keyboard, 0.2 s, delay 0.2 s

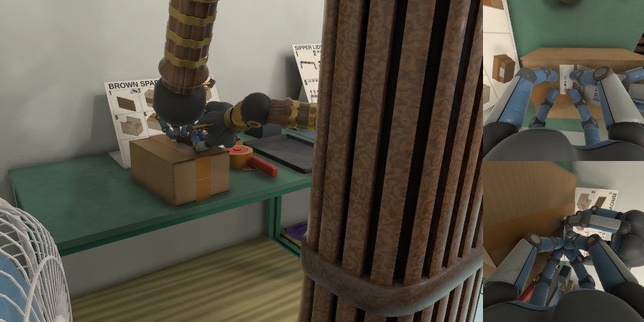R -123 337 1181, -58 42 70, 36 -64 68, 7, tips 0 -14 176, 13 1 175, 1 13 175, -7 0 177. L -178 352 1244, -2 100 4, 99 3 -11, 40, tips 0 30 179, 29 0 179, 0 -30 179, -30 0 179. Base. Camera 1296, 0 33 94, 100 -1 0

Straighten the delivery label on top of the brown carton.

R> x7 L> a1 r2 w1 z5
